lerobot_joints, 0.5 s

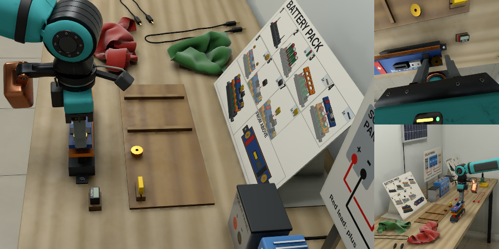R joints 8 -5 109 0 76 167, 594 -73 107, 1 0 -100, 10 -100 0, 40. Camera 648 -741 719, 17 74 -65, 99 -13 11
{"j1.pos": 7.7, "j2.pos": -5.2, "j3.pos": 108.7, "j4.pos": -0.1, "j5.pos": 76.1, "j6.pos": 166.8, "grip.pos": 36}

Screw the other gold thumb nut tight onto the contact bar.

{"j1.pos": 7.5, "j2.pos": -5.0, "j3.pos": 106.2, "j4.pos": 0.4, "j5.pos": 78.4, "j6.pos": 156.8, "grip.pos": 36}
